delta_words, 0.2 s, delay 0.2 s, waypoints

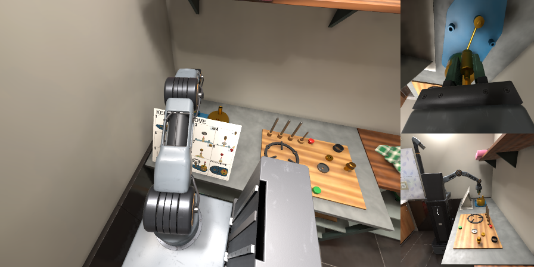R -31 659 709, 0 100 0, -22 0 98, 24. Base. Head -75 52. Camera 835, 0 79 61, 100 0 0

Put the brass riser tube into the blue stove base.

R left 19 down 16 away 15 ccw 7 close 5 B500500500 E505501
